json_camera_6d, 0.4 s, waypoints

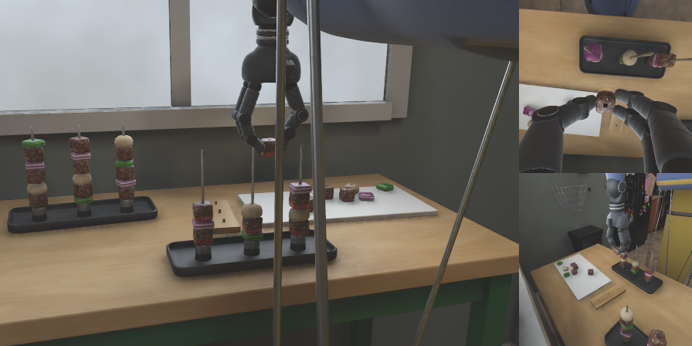R 19 -62 1062, -2 96 27, -95 6 -30, 26, tips 0 -25 176, 15 24 178, -15 23 178. Camera 414, 2 -97 -26
{"arm": {"position": [0.019, -0.062, 1.062], "rotation": [0.309, 0.260, -0.915, -0.951, 0.061, -0.304], "gripper": 0.026, "thumb": [0.000, -0.025, 0.176], "index": [0.015, 0.024, 0.178], "middle": [-0.015, 0.023, 0.178]}}

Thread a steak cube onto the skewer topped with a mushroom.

{"arm": {"position": [-0.016, -0.086, 0.982], "rotation": [0.294, 0.257, -0.921, -0.956, 0.058, -0.289], "gripper": 0.011, "thumb": [0.000, -0.018, 0.174], "index": [0.015, 0.019, 0.177], "middle": [-0.015, 0.017, 0.176]}}
